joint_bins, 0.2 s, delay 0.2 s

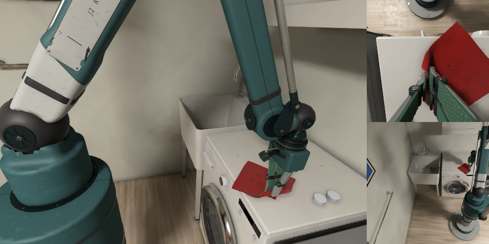R joints 94 38 155 0 90 -2, -14 -699 882, 1 0 -100, 100 -3 1, 4. Torso joints 266. Camera -434 -251 1431, 86 -20 -46, -22 -98 1

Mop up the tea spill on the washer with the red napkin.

131 128 128 128 128 125 10 128
